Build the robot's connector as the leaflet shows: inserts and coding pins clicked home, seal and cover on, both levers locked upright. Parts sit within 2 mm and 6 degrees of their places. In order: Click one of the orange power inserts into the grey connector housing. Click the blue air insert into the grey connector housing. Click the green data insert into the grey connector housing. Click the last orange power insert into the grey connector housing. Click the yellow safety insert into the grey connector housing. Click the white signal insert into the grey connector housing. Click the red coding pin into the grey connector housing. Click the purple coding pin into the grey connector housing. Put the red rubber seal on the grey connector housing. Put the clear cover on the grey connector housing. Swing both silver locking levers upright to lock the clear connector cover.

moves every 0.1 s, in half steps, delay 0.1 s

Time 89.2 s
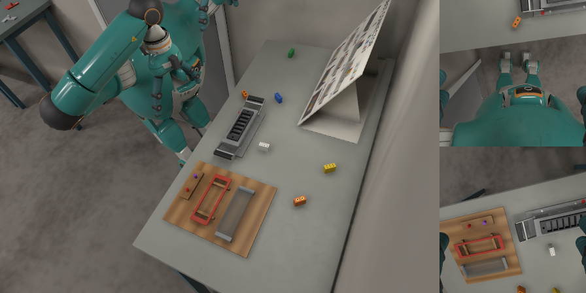C552 R448634399500600500562500578126t500425646i512574647m488574647e389611371 L479620468500600500438500421126t500575645i512426647m488426647e521591522

hold
E509503
E529509
E547515
E550516
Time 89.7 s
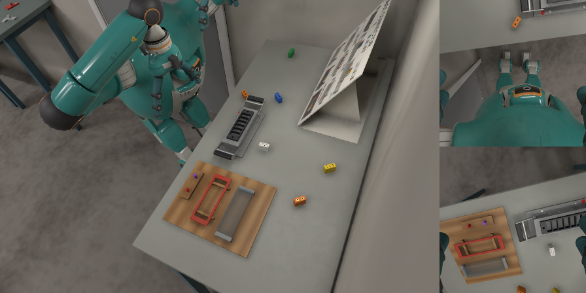C552 R448634399500600500562500578126t500425646i512574647m488574647e389611371 L479620468500600500438500421126t500575645i512426647m488426647e521591522

hold
hold
hold
hold
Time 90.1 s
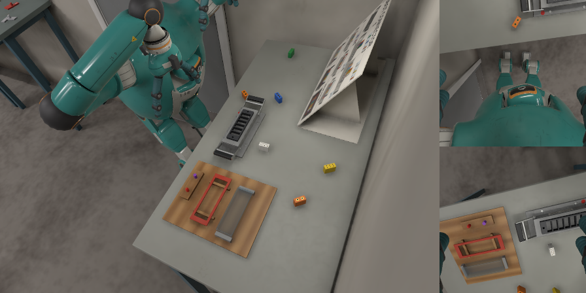C552 R448634399500600500562500578126t500425646i512574647m488574647e389611371 L479620468500600500438500421126t500575645i512426647m488426647e521591522

hold
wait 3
B501497500
B503492501
B505487501
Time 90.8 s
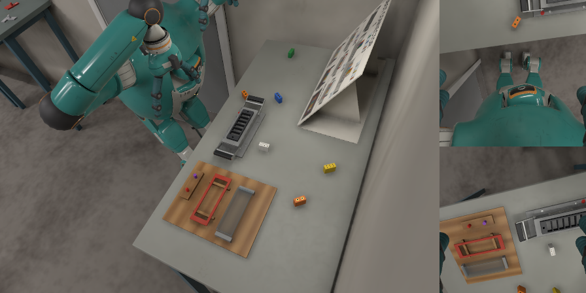C552 R448634399500600500562500578126t500425646i512574647m488574647e389611371 L479620467500600500438500421126t500575645i512426647m488426647e521591521

B507482502
B509478502
B511474502
B512471502
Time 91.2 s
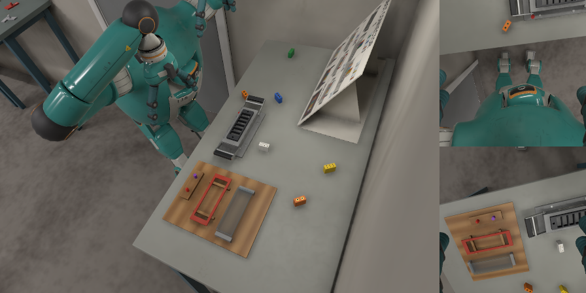C552 R446634390500600500562500579126t500425646i512574647m488574647e387611363 L476620459500600500439500421126t500575645i512426647m488426647e519591514

B513469503
B514466504
B514464504
B515464503
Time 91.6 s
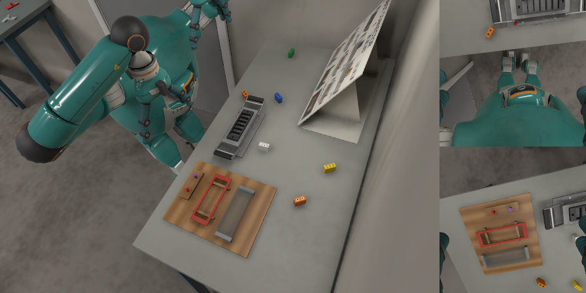C552 R443634376500600500561500579126t500425646i512574647m488574647e385611348 L473620445500600500440500420126t500575645i512426647m488426647e515591501

B515464503
B515464503
B514464503
B514466503
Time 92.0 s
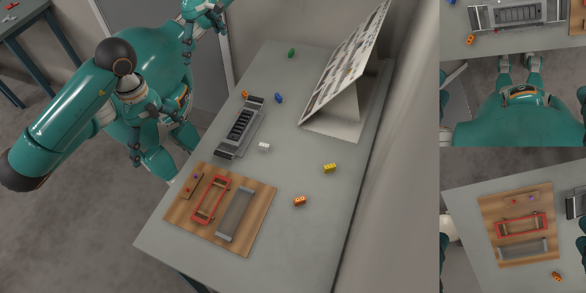C552 R440634359500600500560500580126t500425646i512574647m488574647e381611332 L469620429500600500440500420126t500575645i512426647m488426647e510591485

B513469503
B512472503
B510475502
B508479502
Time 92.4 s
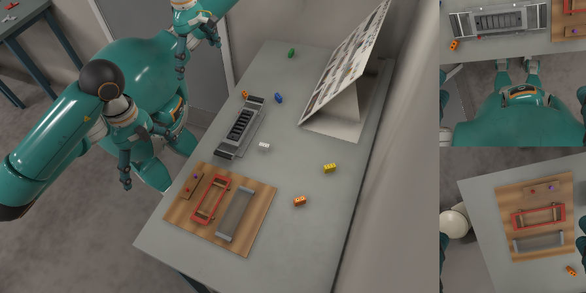C552 R437634345500600500559500580126t500425646i512574647m488574647e379611317 L465620415500600500441500419126t500575645i512426647m488426647e506591472

B507483502
B505488501
B503493500
hold
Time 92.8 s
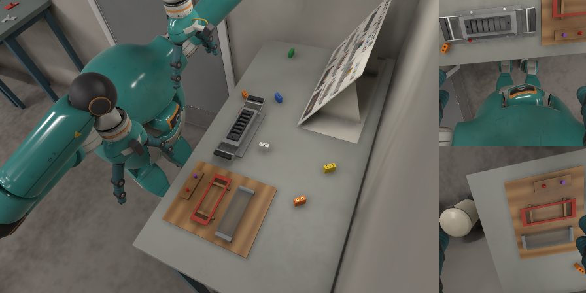C552 R436634338500600500559500581126t500425646i512574647m488574647e377611309 L463620408500600500441500419126t500575645i512426647m488426647e504591464

hold
hold
hold
hold
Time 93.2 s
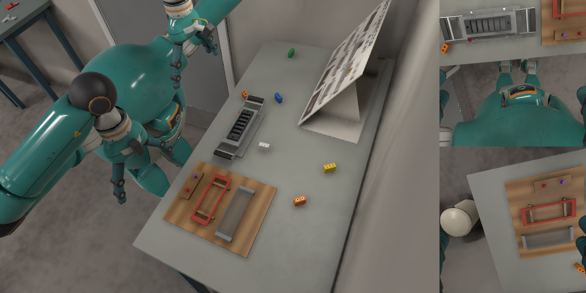C552 R436634339500600500559500581126t500425646i512574647m488574647e377611308 L463620408500600500441500419126t500575645i512426647m488426647e504591464

L512510487500486500500t500495500i500505500m500505500
L525520476498470501500t500488500i500512500m500512500
L534528466498458501500t500488500i500512500m500512500
L541532461497450499500t500490500i500511500m500511500
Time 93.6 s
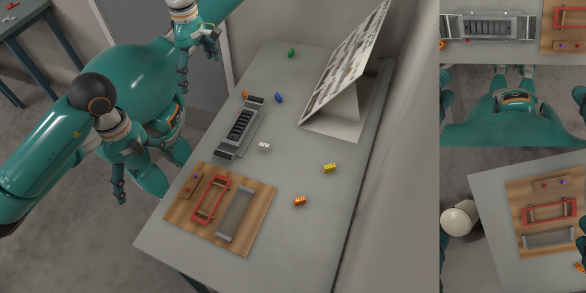C552 R436634338500600500559500581126t500425646i512574647m488574647e377611308 L467623405500600499454499411116t500567646i512434647m488434647e505592463

L543536456497446499500t500493500i500511500m500511500
L543536454498444501500t500494500i500511500m500511500
L540534453498444501500t500495500i500511500m500511500e501504487
L540534453498446501500t500494500i500511500m500511500e500504487
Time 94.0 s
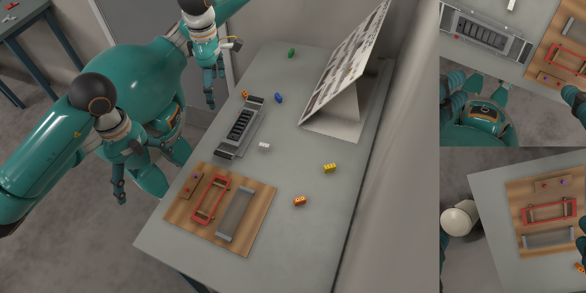C552 R436634338500600500559500581126t500425646i512574647m488574647e377611308 L476631395500600498494498400094t500558646i512447647m488447647e506594461

L541534455496446500500t500493500i500511500m500511500
L542534457496446500500t500492500i500511500m500511500
L542532457496446501500t500491500i500511500m500511500
L542534457496446501500t500491500i500505500m500505500
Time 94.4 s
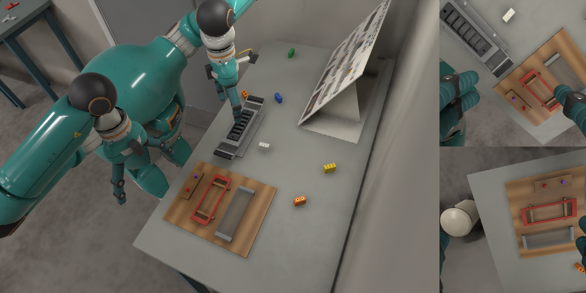C552 R436634338500600500559500581126t500425646i512574647m488574647e377611308 L485638385501600497534497406073t500550646i512460647m488460647e506596457

L541534455496446501500t500491500i500505500m500505500
L541534455496446501500t500492500
L543534456498446501500t500500499i500501500m500501500
L543532456496446501500t500496499i500505499m500505499
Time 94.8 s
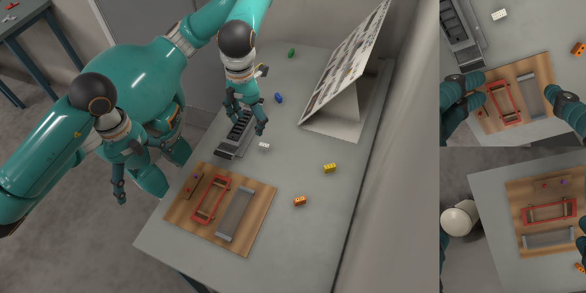C552 R436634338500600500559500581126t500425646i512574647m488574647e377611308 L495646375501600495570496428058t500540646i512465647m488465647e507599452

L543532454496446501500i500501500m500501500e493510470
L545532454497446503500t500495499i500503499m500503499e491510465
L543530454497446503500t500488499i500507499m500507499
L543532456496446501500t500498500i500501500m500501500
